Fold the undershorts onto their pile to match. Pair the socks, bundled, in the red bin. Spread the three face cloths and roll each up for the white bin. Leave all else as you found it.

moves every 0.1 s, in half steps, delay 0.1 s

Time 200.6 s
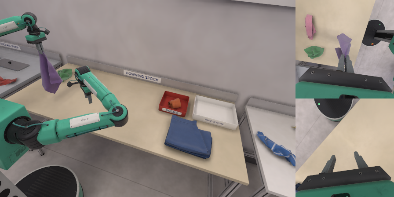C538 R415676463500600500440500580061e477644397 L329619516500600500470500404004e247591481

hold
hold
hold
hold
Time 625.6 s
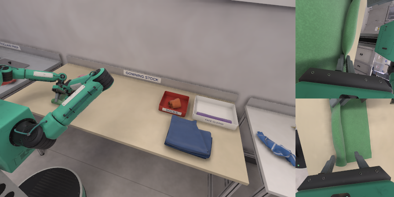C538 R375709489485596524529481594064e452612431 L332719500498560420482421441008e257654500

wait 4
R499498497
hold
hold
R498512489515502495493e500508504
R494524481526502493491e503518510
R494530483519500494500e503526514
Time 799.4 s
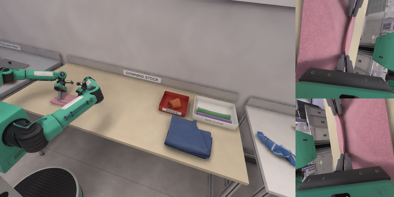C538 R370717499453558434514579559004e430657453 L335718507511558419486421441005e256658501

R499502487 L495502483
R499500487 L495500483
R499500487 L495500485
R496498488498500499515 L497498486500500500514
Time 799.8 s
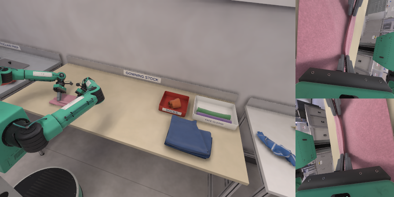C538 R369718497453558434514579559004e431657452 L334719505511558419486421441005e254657500

R497494486 L497492486
R497488486500500500522 L497488486500500500521
R497484486e504488500 L497484484
R498486489500500500521 L496488488500500500521
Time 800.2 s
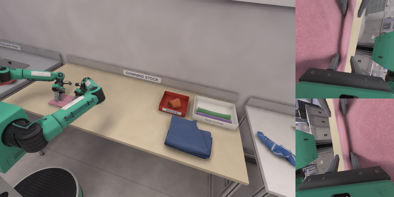C538 R369716494453558433515579559038e433655451 L334717502511558419486421441038e252656500

R497482490 L497482490
R500490494503500499504 L498490495502500501504
R502490505509500499500 L502492505507500498500
R505494515514500497503 L505494515515500495503
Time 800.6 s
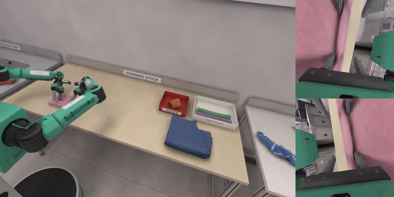C538 R368713493454559434515579560061e435653450 L333714501511558420486421441061e250654500

R505496521518500496500 L505494521519500494500
R504496523521500495500 L504496523521500495500
R503492520528500493500 L506494519528500493500
R503486516538500490500 L505486515537500492500e482462496
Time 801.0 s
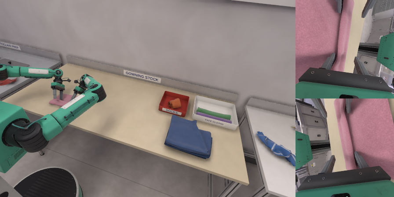C538 R370713498456569443517569570064e435650449 L334714506513569429483431430064e249651500

R505480510542500490500 L503480510542498490500e469450491
R504480508542500490500e528452472 L501480509544498491500
R505486508543500488500e526452471 L500486511544500491500
R508490507545500487497e526454469 L498490512546502491497
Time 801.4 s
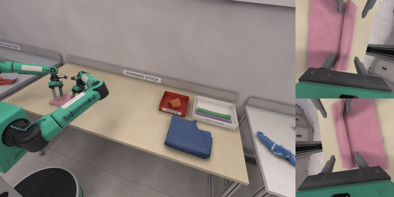C538 R370709501462586466521543588064e441640444 L335710508519586453479457412064e242642498

R509492505546500485500 L494492511547500494500
R510492502544500484500 L495492509547500494500
R510494502544500484500 L494494511548500492500
R509498499543500486500 L493498508545500493500
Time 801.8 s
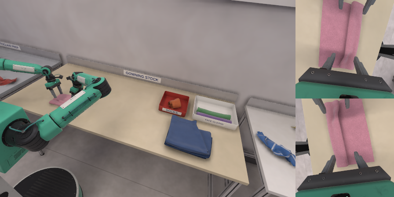C538 R372708502472596497524510597061e446630437 L334709511523596484477490403061e235633495

R500498487534500489500 L495498492534500494500
R494498470522500493504 L493500474523500496504
R488502453517500495500e505472481 L489502455516500497500
R487504444514500497500e505472481 L487504444514500497500
